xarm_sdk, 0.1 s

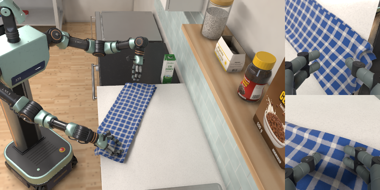R 787 37 931, 62 56 -55, 70 -71 7, 39, tips 0 -29 146, 12 28 147, -12 26 146. L 545 482 1013, 19 -46 -87, -75 50 -43, 44, tips 0 31 145, 12 -30 147, -12 -30 147. Camera 1348 -702 2194, -38 62 -68, 80 59 9
right.set_servo_cartesian([787.0, 37.1, 930.8, 172.4, -56.5, 51.0])
right.set_gripper_position(263)
right.move_thumb(0.0, -29.1, 145.7)
right.move_index(11.5, 27.6, 146.5)
right.move_middle(-11.5, 26.4, 146.3)
left.set_servo_cartesian([544.6, 482.0, 1013.0, -153.4, -14.6, -130.8])
left.set_gripper_position(298)
left.move_thumb(0.0, 31.5, 145.5)
left.move_index(11.5, -29.9, 146.7)
left.move_middle(-11.5, -29.8, 146.6)

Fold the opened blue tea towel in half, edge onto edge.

right.set_servo_cartesian([798.8, 37.7, 929.5, 172.9, -57.5, 48.1])
right.set_gripper_position(270)
right.move_thumb(0.0, -28.8, 145.7)
right.move_index(11.5, 27.5, 147.0)
right.move_middle(-11.5, 29.4, 147.3)
left.set_servo_cartesian([544.9, 481.9, 1012.9, -153.4, -14.7, -130.8])
left.set_gripper_position(297)
left.move_thumb(0.0, 31.5, 145.7)
left.move_index(11.5, -29.6, 146.7)
left.move_middle(-11.5, -29.9, 146.5)
